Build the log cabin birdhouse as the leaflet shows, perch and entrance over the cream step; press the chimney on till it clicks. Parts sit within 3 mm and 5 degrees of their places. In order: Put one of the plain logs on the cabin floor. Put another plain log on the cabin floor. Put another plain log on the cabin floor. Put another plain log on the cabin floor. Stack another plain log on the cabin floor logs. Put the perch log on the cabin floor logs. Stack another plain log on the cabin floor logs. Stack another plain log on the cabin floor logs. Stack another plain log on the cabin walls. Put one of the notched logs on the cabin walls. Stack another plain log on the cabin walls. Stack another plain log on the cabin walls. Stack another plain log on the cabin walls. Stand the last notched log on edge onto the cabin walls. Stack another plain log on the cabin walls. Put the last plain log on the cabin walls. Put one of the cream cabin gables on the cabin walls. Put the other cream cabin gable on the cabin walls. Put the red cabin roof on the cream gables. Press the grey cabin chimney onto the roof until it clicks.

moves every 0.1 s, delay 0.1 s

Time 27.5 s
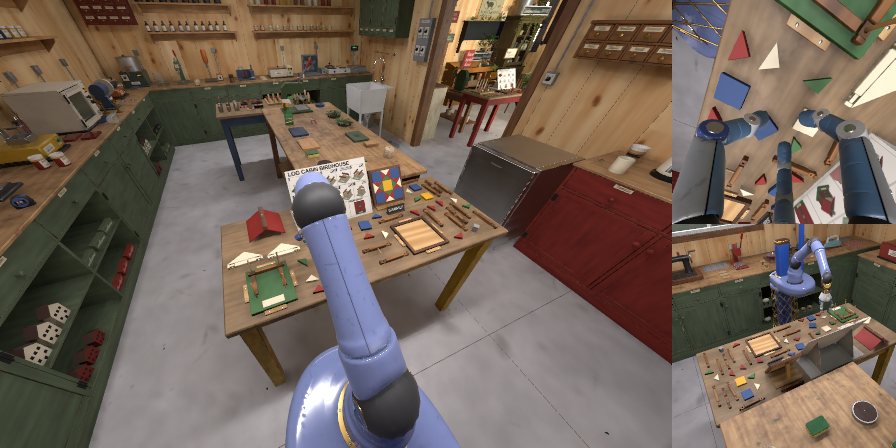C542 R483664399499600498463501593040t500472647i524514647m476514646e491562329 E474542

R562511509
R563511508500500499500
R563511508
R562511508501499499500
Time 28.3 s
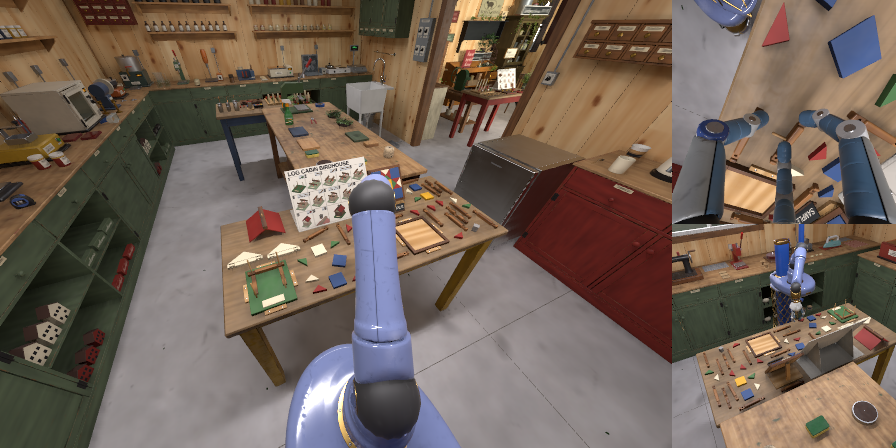C542 R538674406500600499462501593040t500472647i524514647m476514646e517568341 E474542

R550509506
R534506504
R519503502
R508501501
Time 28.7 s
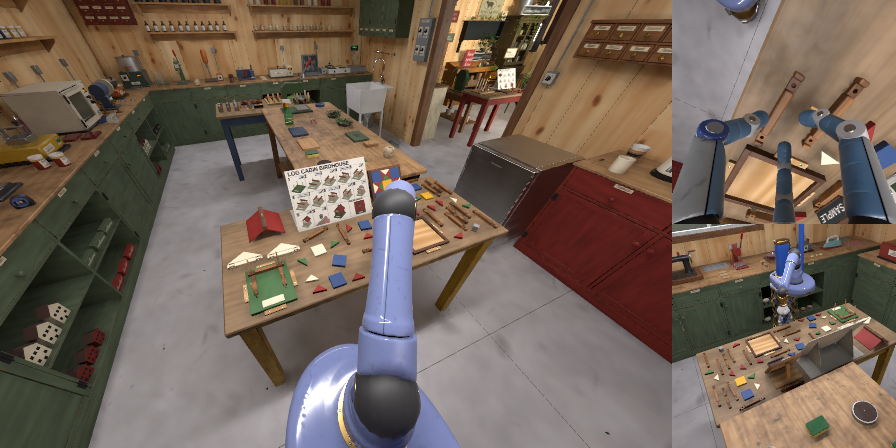C542 R559678408499600499462501593041t500472647i524514647m476514646e529576344 E474542

R503501500
R501500500
hold
hold
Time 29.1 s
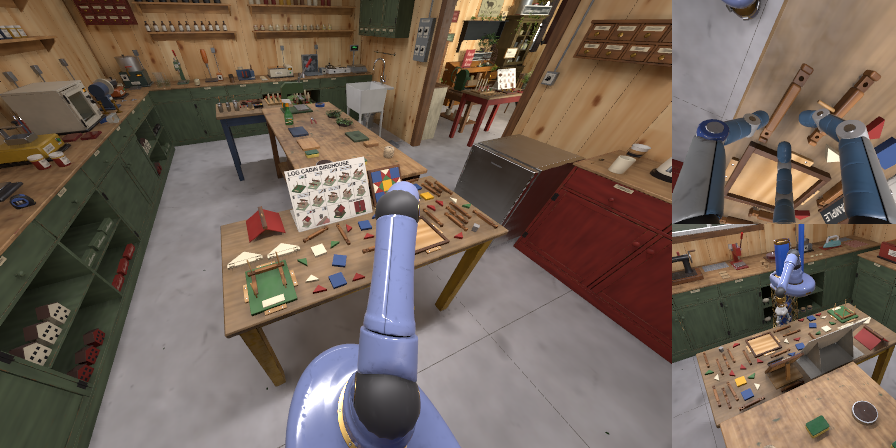C542 R561678409500600499462500593041t500472647i524514647m476514646e531576345 E474542

hold
hold
R500511501
R500522502501501500500
R500524503
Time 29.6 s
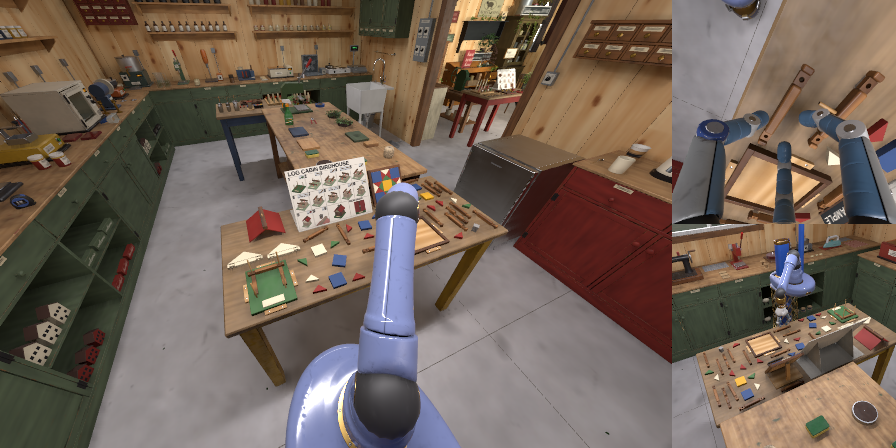C542 R561682409500600499463500593041t500472647i524514647m476514646e531577345 E474542

R500521501
R500517501
R500515500
R500509500
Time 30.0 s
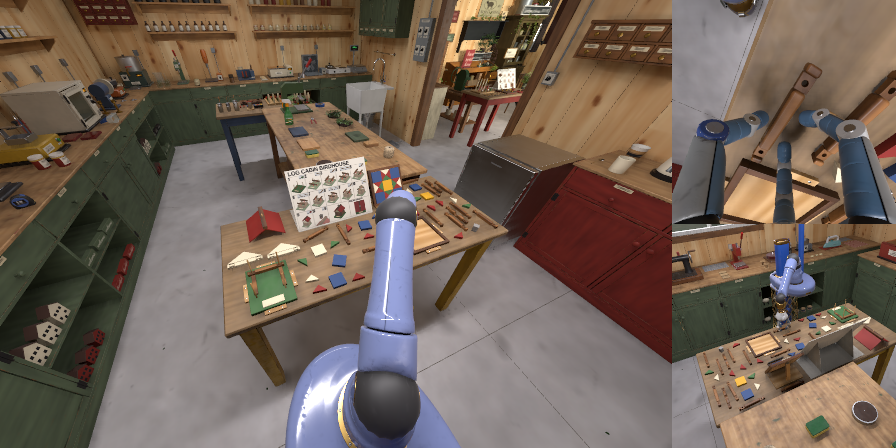C542 R561690410500600500463500593041t500472647i524514647m476514646e532583348 E474542

hold
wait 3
Rt500506500i495497500m504497500
Rt500511500i490495500m508494500
Rt500512500i490494500m509494500
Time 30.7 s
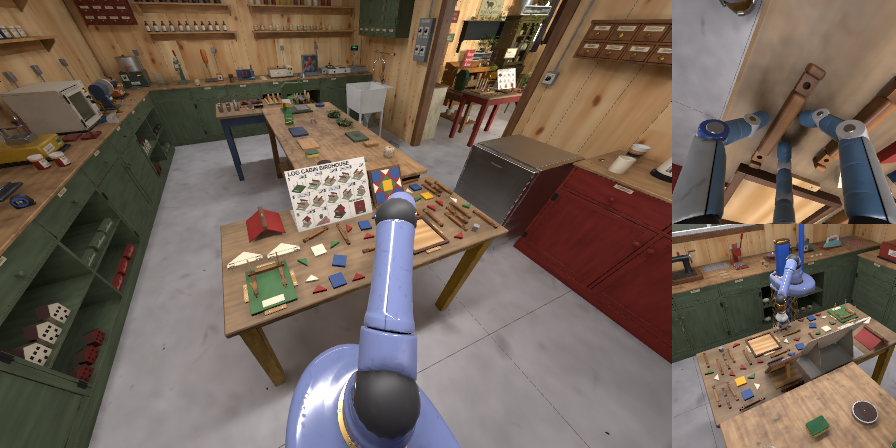C542 R561692410500600500463500593038t500473647i523513647m477514646e532584348 E474542

Rt500505500i495497500m506497500
Rt500500499i500500499m504498500
Rt500507497i493495496m506496497
Rt500519491i479487488m518488489
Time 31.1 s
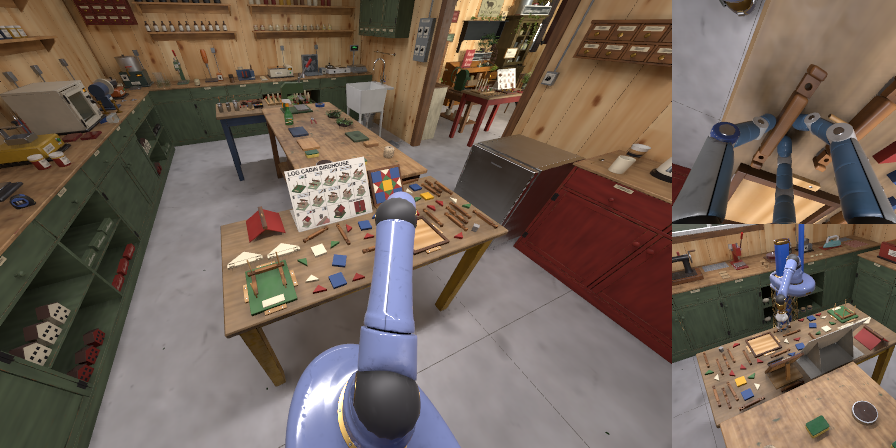C542 R561692410500600500463500593023t500480647i516510647m484510647e532584348 E474542

Rt500528485i470481478m527482479
R497492499t500530481i473480477m526481478e494495499
R493478498t500528483i480482481m521483481
R481471493t500526486i482484484m519484484
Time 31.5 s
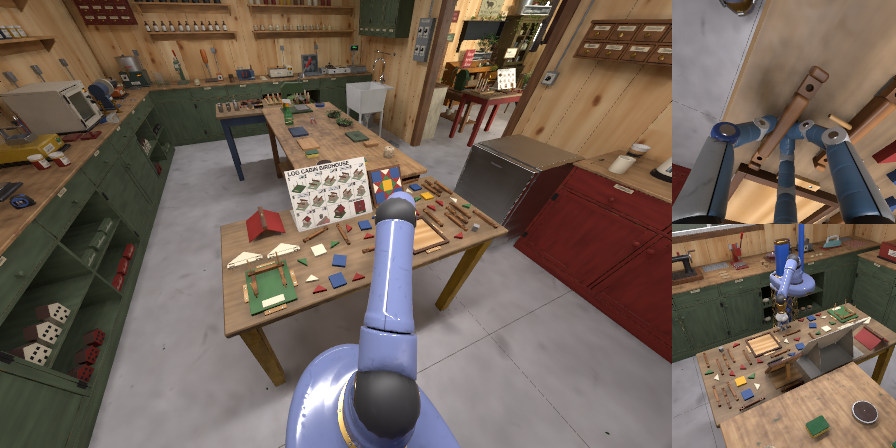C542 R561691409500600500463500593009t500483646i504509642m494508643e531583348 E474542

R462475487t500524487i483484485m517485486
R448481483499500500500t500523487i484485486m516486486
R442483482t500522488i485485487m515486487
R443484482t500521489i486486488m514487488
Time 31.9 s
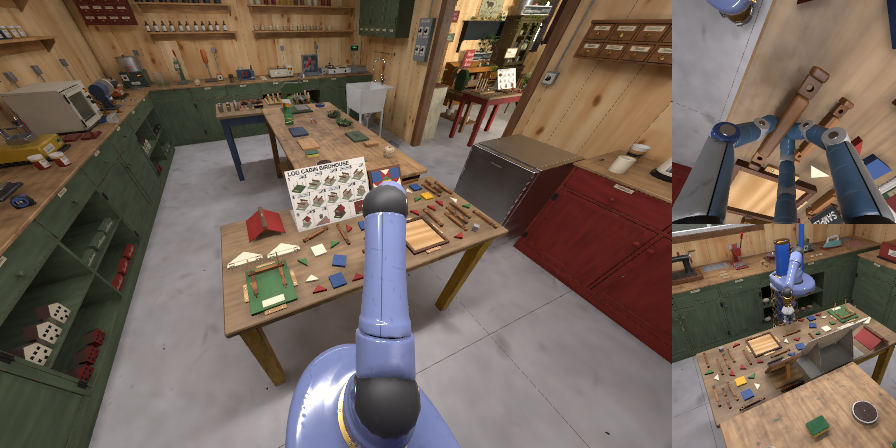C542 R546680405500600501463499593010t500483646i504509643m494509643e521571342 E474542

R443484481m514487489
R443484481498500500500i487486489
R443485482m513487489
R443485482t500520489
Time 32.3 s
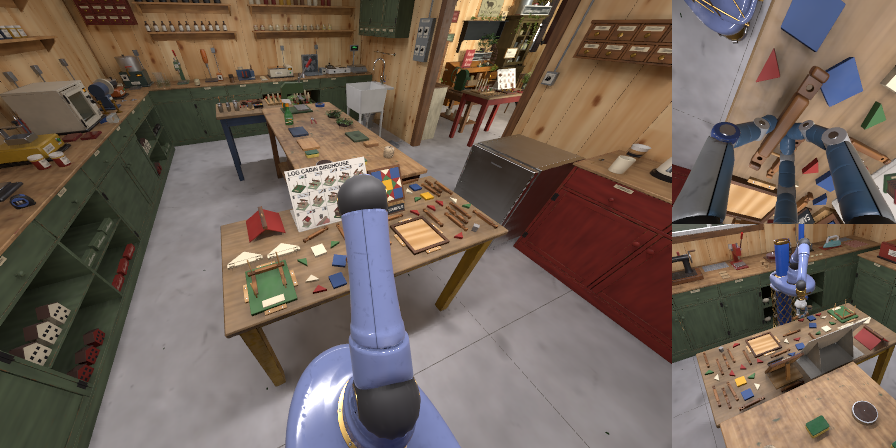C542 R521673396500600500463500593010t500483646i505509643m494509643e508560334 E474542

R442484481e471487478
R443484481t500520490m513488490
R443484481
R444484481
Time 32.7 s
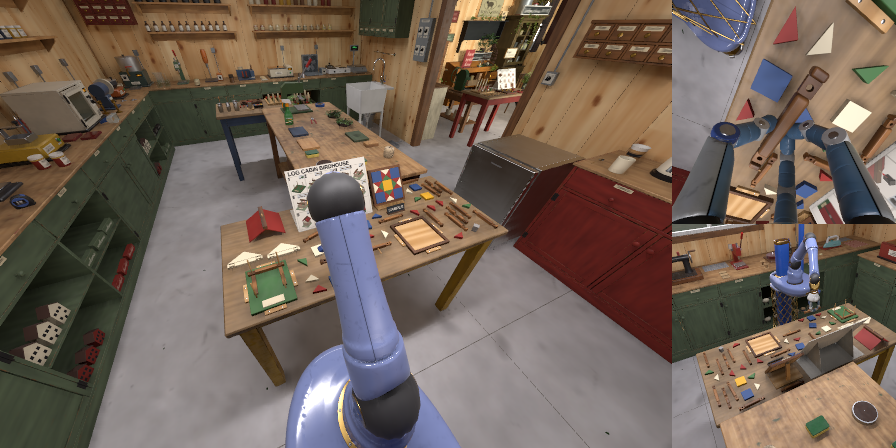C542 R497667388501600500463501593010t500483646i505509643m494509643e496555324 E474542

R443484482499499500500i488487490
R442487482m512488490
R442491482499500500500
R442495481
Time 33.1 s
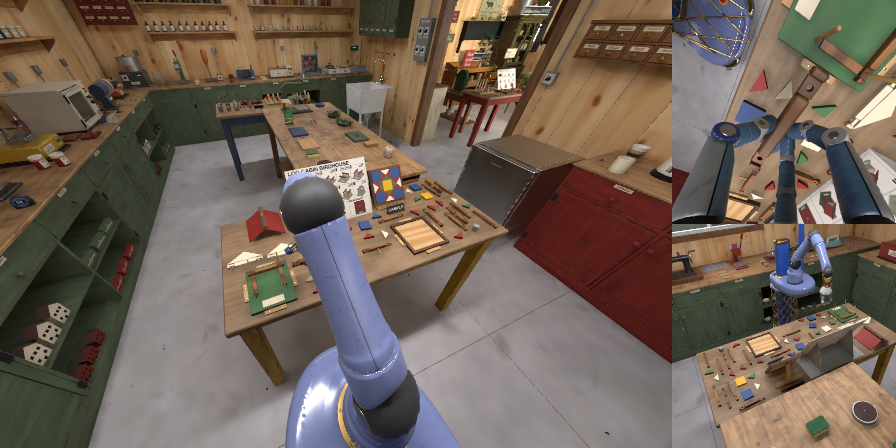C542 R472660380501600499463502593010t500483647i505509643m494509643e487552316 E474542

R442500481t500519490i489487490m512488491
R444503482
R449504483
R462503487
